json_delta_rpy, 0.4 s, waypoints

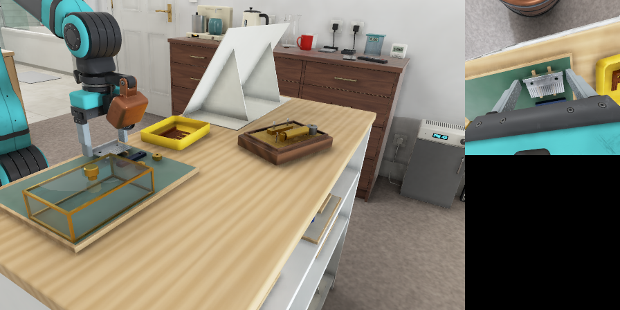R 511 -58 33, 0 0 -100, 8 100 0, 86. Camera 1044 -549 334, -38 82 -42, 90 44 5

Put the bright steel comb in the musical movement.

{"arm": {"rotation": {"roll": 0.0, "pitch": -0.1, "yaw": 0.5}, "grip": 0.55}}
